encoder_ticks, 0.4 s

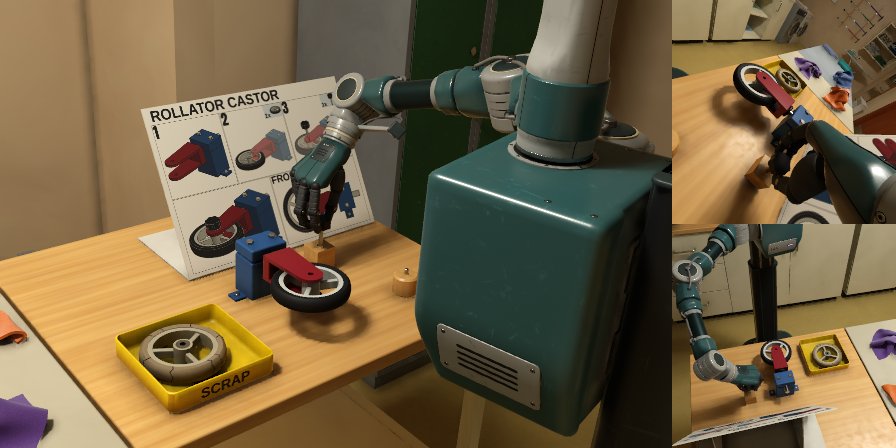R joints 89 51 -109 52 140 -76 -100, 589 -342 914, 0 -1 -100, 3 100 0, 24, tips 14 27 123, 26 67 125, 6 65 125, -10 40 61, -21 39 55. Torso joints 708. Base. Camera -225 676 1538, 55 -71 -44, -78 -63 5
3060,2627,803,2635,3642,1179,916,24,14,27,123,26,67,125,6,65,125,-10,40,61,-21,39,55,708,0,0,2048

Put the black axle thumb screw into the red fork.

3088,2637,805,2655,3633,1164,942,11,16,32,123,23,61,124,6,63,124,-10,41,56,-21,40,53,707,0,0,2048
